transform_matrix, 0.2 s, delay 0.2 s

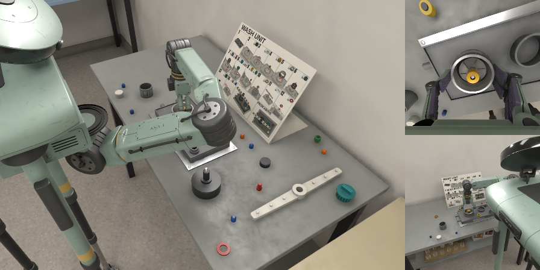R 588 158 67, 0 0 -100, -27 -96 0, 83. Base. Camera 189 -690 824, 36 63 -69, 87 -50 0
matrix: 0.962 -0.275 -0.004 0.588 -0.275 -0.962 0.000 0.158 -0.003 0.001 -1.000 0.067; gripper: 0.083
base: 0.000 0.000 0.000

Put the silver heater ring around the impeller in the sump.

matrix: 0.962 -0.274 0.002 0.588 -0.274 -0.962 -0.003 0.158 0.003 0.002 -1.000 0.062; gripper: 0.075
